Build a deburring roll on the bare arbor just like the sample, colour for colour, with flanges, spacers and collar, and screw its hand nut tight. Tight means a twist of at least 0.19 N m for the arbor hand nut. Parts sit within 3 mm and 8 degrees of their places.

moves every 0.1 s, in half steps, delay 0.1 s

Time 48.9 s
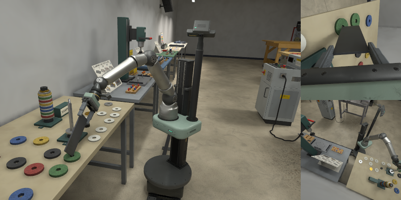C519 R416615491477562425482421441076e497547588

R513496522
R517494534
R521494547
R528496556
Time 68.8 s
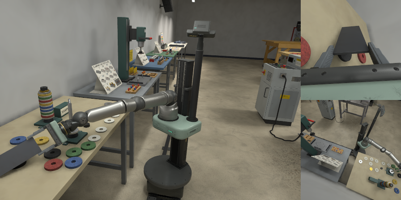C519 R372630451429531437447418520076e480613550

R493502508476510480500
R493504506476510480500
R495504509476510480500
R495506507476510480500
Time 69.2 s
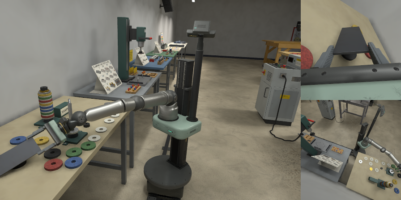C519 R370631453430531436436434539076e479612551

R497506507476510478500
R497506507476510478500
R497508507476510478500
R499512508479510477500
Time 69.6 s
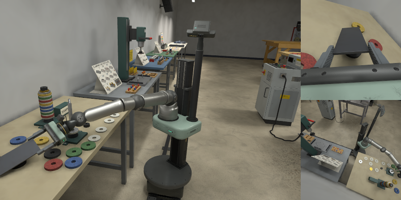C519 R370633454430531436429455554076e479611551

R501518509479510477500
R503524510482512476500
R503524510482510474500
R503522508482508476500
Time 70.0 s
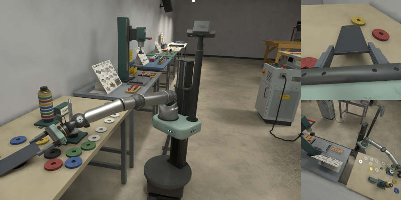C519 R370637456431534436428479566076e480609551

R504524506482508474500
R504524506491506479500
R504524506499502485500
R502520505504500491500
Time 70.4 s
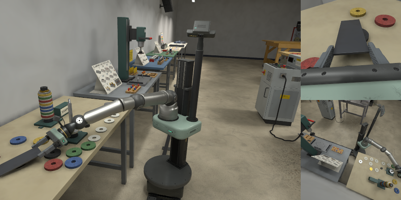C519 R370643457434538436430499571076e479609552

R503522503505500491500
R504520501505500493500
R504518501507500494500
R502512501
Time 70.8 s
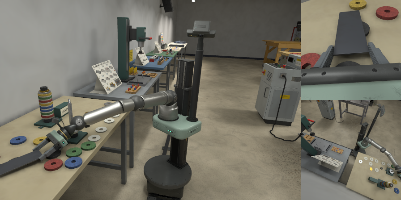C519 R371647458436543437430499571075e479612551

R502510501
hold
hold
hold
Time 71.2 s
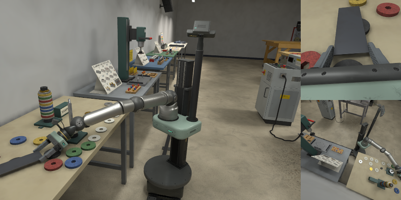C519 R371648458436545438430499572076e478614551

R500502500501500498510
hold
R499500502
hold
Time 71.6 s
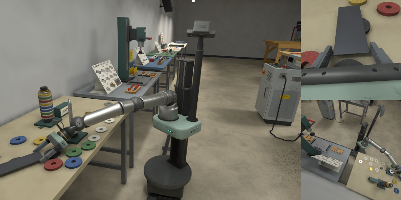C519 R371648458436545438430500572086e478615552

R501498503
R506498507501500498500
R511498511
R511500511
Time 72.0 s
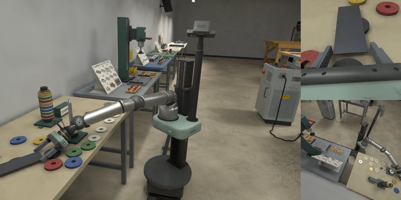C519 R371648459436546438430500572086e479612551

R510500506501500498500
hold
hold
hold
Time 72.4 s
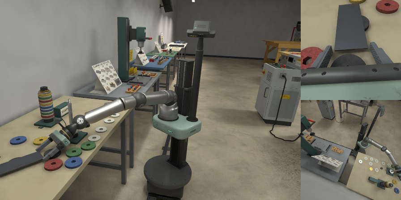C519 R373648460437547438430500572086e481607550

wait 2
R501504503
hold
R499500502
hold
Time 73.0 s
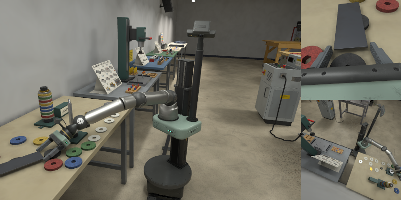C519 R373649460437547438430501572086e482606550

hold
R500500500500500500460
R500500500500500500460
R500500500500500500460
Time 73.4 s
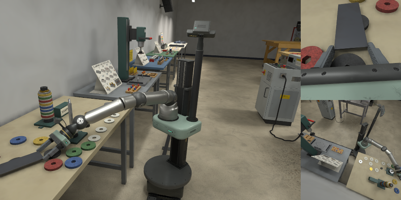C519 R373648460437547438430501571076e482606551

R500500500500500500490
R500500500500500500490
R500498500500500500490
R500494500
R500488500
R498482499
R498480499
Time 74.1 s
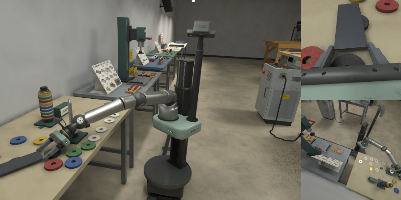C519 R373648461437547438430500571076e482606550

R499480497
R499478497501500503500
R499480497504498506500
R497484497509496510500
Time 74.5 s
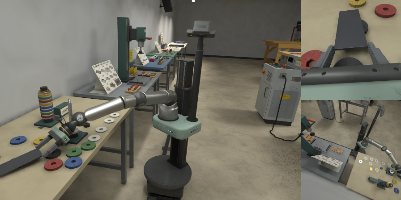C519 R373643460437547439430499571076e482605551

R497484497511496515500
R500486496512496518500
R501488496514494518500
R501492498514494518500
